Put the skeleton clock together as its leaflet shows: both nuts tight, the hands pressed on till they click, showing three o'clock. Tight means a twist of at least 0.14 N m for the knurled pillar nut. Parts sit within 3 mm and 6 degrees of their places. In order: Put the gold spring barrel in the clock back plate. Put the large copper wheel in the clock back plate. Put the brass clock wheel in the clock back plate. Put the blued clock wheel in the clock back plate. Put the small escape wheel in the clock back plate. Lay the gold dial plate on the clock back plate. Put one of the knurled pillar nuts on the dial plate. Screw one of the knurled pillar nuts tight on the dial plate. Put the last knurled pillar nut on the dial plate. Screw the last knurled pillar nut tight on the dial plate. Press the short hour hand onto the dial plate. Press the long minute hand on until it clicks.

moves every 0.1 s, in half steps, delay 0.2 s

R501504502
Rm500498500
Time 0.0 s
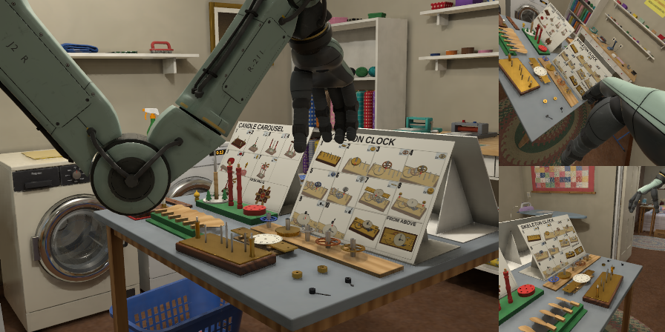C510 R525524457501600502549497587115t519487648i527625649m505626650r484626645e461532421

Ri497500500m500477498r500488501
Ri495500500m501448482r500451492
Ri493500499m502435455r502429465
Rm502452449r503439437
Rm502478463r503471444
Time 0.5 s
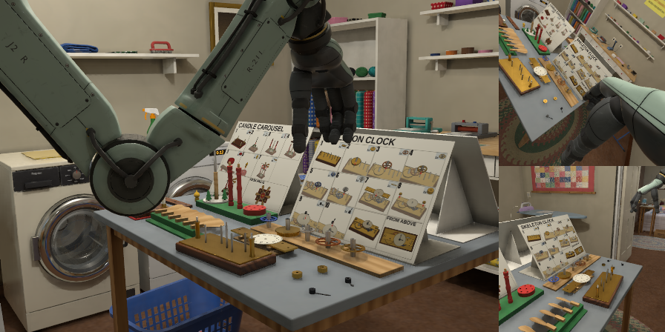C510 R524524457501600502549497587100t519487648i524624649m506587641r483594644e460532421

Rm501495485
Rm501498492r500500491
Rm500500494
B504500500
B514500500
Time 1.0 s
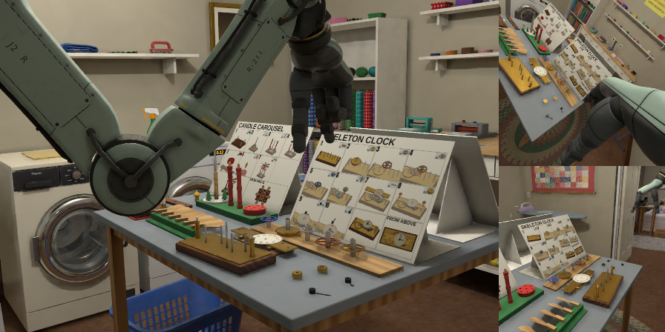C510 R524524457501600502549497587081t520487647i520621650m508552593r486549581e460532421

B527500500
B538500500
R507508512 B546500500
B550500500
B551500502
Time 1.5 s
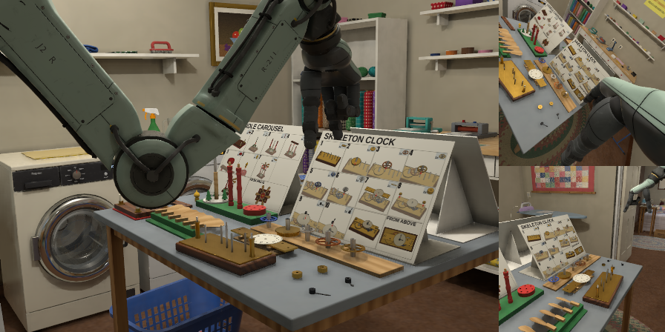C510 R531524468501600503549497587081t520487647i520621650m508553590r487548580e466533430

B547500502
B539500500
B528500500
B515500500
hold
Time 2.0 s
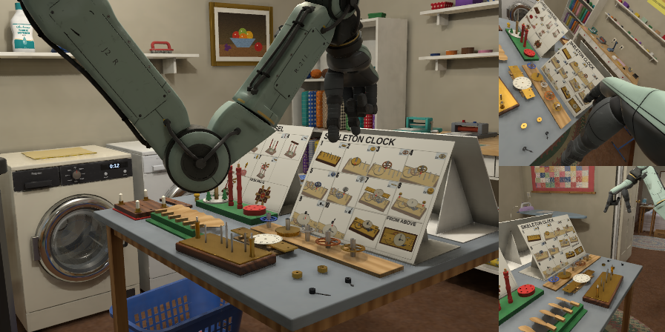C510 R544524491501600502549498587081t520487647i520621650m508553590r487548580e479532453

hold
hold
hold
hold
R498512517499500498500t500503501i500497500
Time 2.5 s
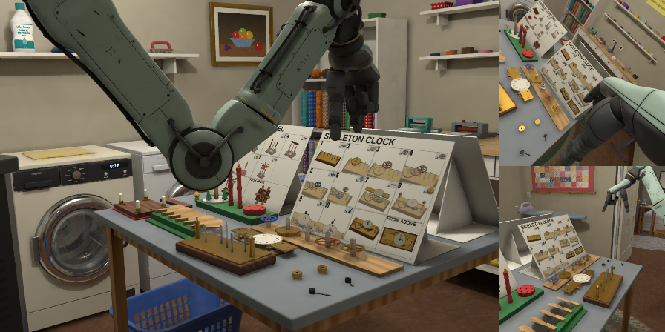C510 R544524492501600503549497587081t520487647i520621650m508553590r487548580e480532456

R492520529498500497500t500507501i500494500
R488532546497502493500t500510501i500492500
R485544561497502490500t500511501i500494499
R478556579494502487500t500510500i500493499
R473562591492502483500t500510500i500492500
